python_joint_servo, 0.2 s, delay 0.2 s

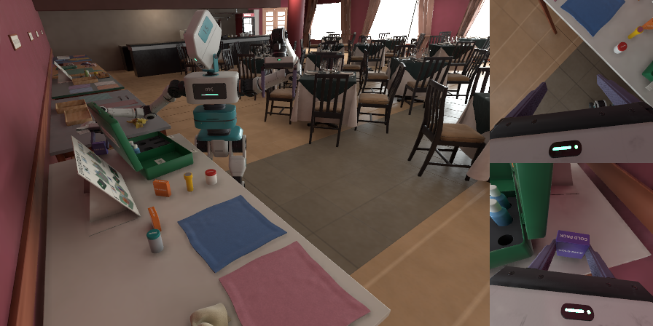R joints -25 49 61 78 93 -79 -62, 358 -659 853, 76 21 -62, 28 -96 1, 70. L joints 129 57 -87 78 -82 112 -157, 487 400 1189, 31 0 -95, 0 -100 0, 128. Torso joints 303. Base. Camera 1729 348 1500, -87 -8 -48, -8 100 -3
right.servo_j([-0.445, 0.853, 1.061, 1.360, 1.621, -1.386, -1.089])
right.gripper.move(0.070)
left.servo_j([2.251, 0.996, -1.524, 1.370, -1.440, 1.960, -2.737])
left.gripper.move(0.128)
torso.move(0.303)
base.move(0.000, 0.000, 0.000)

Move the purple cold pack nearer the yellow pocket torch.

right.servo_j([-0.619, 0.818, 1.325, 1.422, 1.656, -1.537, -1.068])
right.gripper.move(0.066)
